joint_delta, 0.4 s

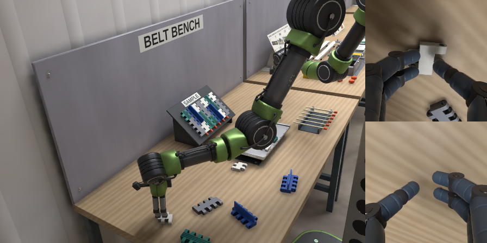R joints 18 21 73 -17 -58 -153, 626 -425 891, 0 -1 -100, -76 65 0, 16, tips 0 -17 145, 12 16 146, -12 16 146. L joints 68 24 65 38 -103 73, 332 660 865, 0 0 -100, 73 -69 0, 16, tips 0 17 145, 12 -16 146, -12 -16 147. Torso joints 719. Base. Camera -418 1143 1641, 70 -56 -45, -66 -75 -8

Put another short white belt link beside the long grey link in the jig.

Rt500500500i500500500m500500500 L500504465495524481491t500496500i500504500m500505500 B500500500
